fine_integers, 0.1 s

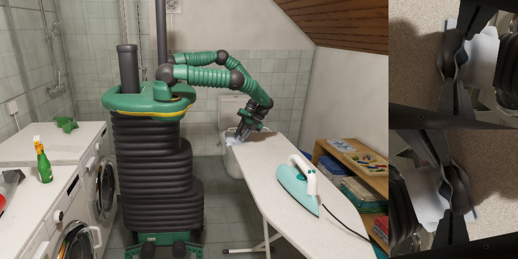R 482 4 905, -43 13 -89, 90 3 -43, 2. L 483 101 912, -41 -15 -90, -91 -2 42, 4. Base. Camera 123 -1332 1524, 5 92 -38, 100 -5 0
48182,409,90455,-19197,-19156,3049,236,48295,10079,91161,19782,-18720,-2754,368,0,0,0

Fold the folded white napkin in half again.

48422,345,90303,-20030,-20088,1649,0,48395,10160,91286,20523,-19620,-1438,503,21,-1,-1
